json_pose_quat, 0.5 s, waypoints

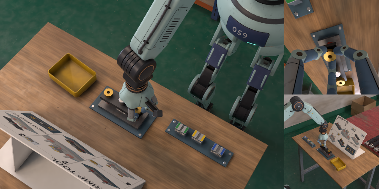R 511 -142 74, 0 0 -100, 68 -74 0, 21, tips 0 -20 146, 13 5 145, -17 12 146. Base. Camera 996 180 1191, -42 -26 -87, -54 84 1
{"arm": {"position": [0.511, -0.142, 0.074], "rotation": [0.001, 0.932, 0.362, 0.001], "gripper": 0.021, "thumb": [0.000, -0.020, 0.146], "index": [0.013, 0.005, 0.145], "middle": [-0.017, 0.012, 0.146]}, "base": [0.000, 0.000, 0.000]}

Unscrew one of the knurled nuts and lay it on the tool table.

{"arm": {"position": [0.508, -0.144, 0.075], "rotation": [0.001, 0.611, 0.791, -0.001], "gripper": 0.008, "thumb": [0.000, -0.010, 0.142], "index": [0.009, 0.004, 0.142], "middle": [-0.006, 0.002, 0.140]}}
